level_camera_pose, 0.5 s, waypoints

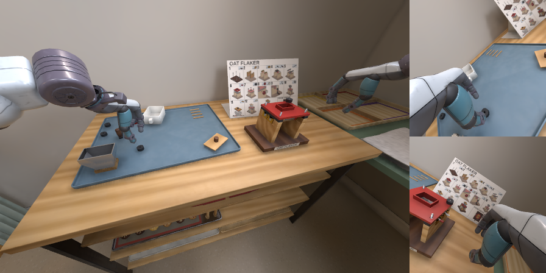R 530 233 500, -6 99 10, -22 -11 97, 45, tips 22 25 153, 29 90 155, 6 91 154. L -252 303 402, 1 100 0, -5 0 -100, 24, tips 21 -27 153, 22 -89 155, 8 -55 93. Camera 400, 0 62 78, 100 0 0
R633558375494599510478489597045t500500500i500500500m500500500 L437576351501600500495500400024t500500500i500500500m500500500

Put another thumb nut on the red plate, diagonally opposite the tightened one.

Rt500499500 L435578350500600500496500400025m500501499
